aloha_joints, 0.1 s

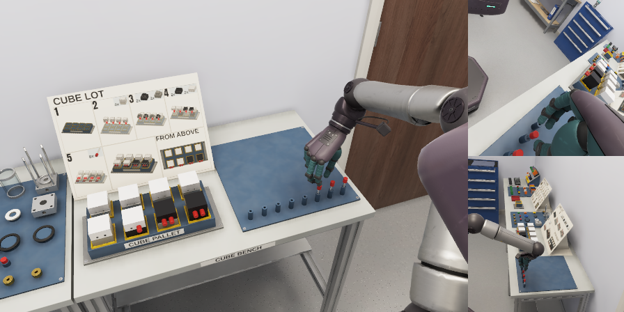R joints 35 45 29 75 11 84 -123, 531 -61 897, 0 0 -100, -34 94 0, 23, tips 15 28 124, 24 66 126, 7 66 125, -10 40 66, -22 39 59. Torso joints 587. Base. Camera -90 369 1602, 72 -22 -65, -31 -95 -2
[0.610, 0.790, 0.512, 1.303, 0.198, 1.462, -2.150, 0.24, 0.015, 0.028, 0.124, 0.024, 0.066, 0.126, 0.007, 0.066, 0.125, -0.010, 0.040, 0.066, -0.022, 0.039, 0.059, 0.587, 0.000, 0.000, 0.000]

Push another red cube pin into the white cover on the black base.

[0.609, 0.795, 0.511, 1.307, 0.196, 1.453, -2.153, 0.24, 0.015, 0.028, 0.124, 0.024, 0.065, 0.126, 0.007, 0.066, 0.125, -0.009, 0.039, 0.065, -0.021, 0.039, 0.058, 0.587, 0.000, 0.000, 0.000]
